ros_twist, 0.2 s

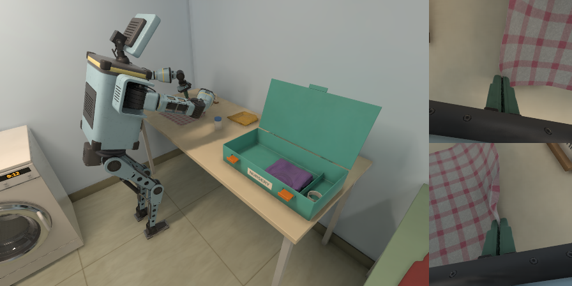R 631 42 861, 21 63 -75, 98 -14 16, 2. L 657 316 865, 21 0 -98, -98 1 -21, 2. Base. Camera -255 -1268 1547, 51 67 -55, 79 -62 -2

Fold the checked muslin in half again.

right_twist: {linear: {x: -0.035, y: 0.000, z: 0.054}, angular: {x: 0.00, y: 0.00, z: 0.00}}
right_gripper: {position: 0.000}
left_twist: {linear: {x: -0.046, y: 0.000, z: 0.096}, angular: {x: 0.00, y: 0.00, z: 0.00}}
left_gripper: {position: 0.000}
cmd_vel: {linear: {x: 0.000, y: 0.000}, angular: {z: 0.00}}
